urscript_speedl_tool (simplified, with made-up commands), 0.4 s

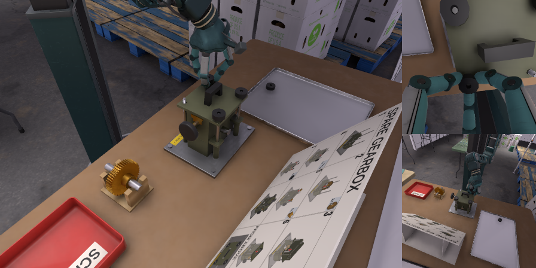R 23 410 621, -1 100 0, -96 -1 -28, 23, tips 0 -20 150, 16 10 151, -17 10 150. Base. Camera 571, 1 70 71, 100 -1 0

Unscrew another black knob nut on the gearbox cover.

speedl(in_tool([-0.003, -0.001, 0.002, 0.01, 0.02, -0.83]), a=5)
rq_move(204)
set_thumb([0.000, 0.000, 0.000])
set_index([0.001, -0.001, 0.003])
set_middle([0.000, 0.000, 0.000])
set_base([0.000, 0.000, 0.000])
